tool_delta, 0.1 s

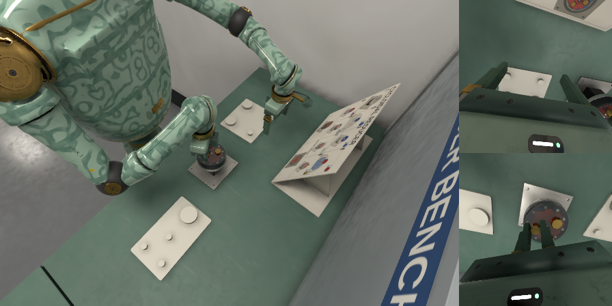R -82 690 432, 0 100 0, 20 0 98, 19. L 162 695 576, 0 100 0, -64 0 -77, 108. Base. Camera 806, -1 84 54, 100 1 0

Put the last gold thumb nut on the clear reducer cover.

R500501500500500557491 L500500500500500500500 B500500500
